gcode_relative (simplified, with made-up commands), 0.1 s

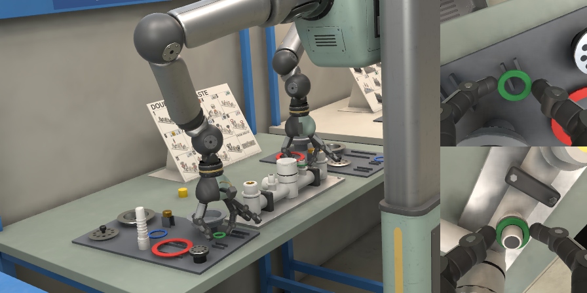R 288 -80 98, 0 0 -100, -82 -57 0, 31, tips 0 -26 145, 23 97 134, 0 23 147, -23 101 131. L 230 377 50, -6 2 -100, 36 93 0, 31, tips 0 26 145, 23 -101 131, 0 -23 147, -23 -97 134. Base. Camera -762 1426 641, 65 -71 -25, -75 -66 -9

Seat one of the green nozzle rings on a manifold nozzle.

T1 G91 G1 X-0.3 Y0.2 Z-2.4 A0.0 B0.0 C0.0 S28.4
T2 G91 G1 X0.0 Y0.0 Z0.0 A0.0 B0.0 C0.0 S28.6
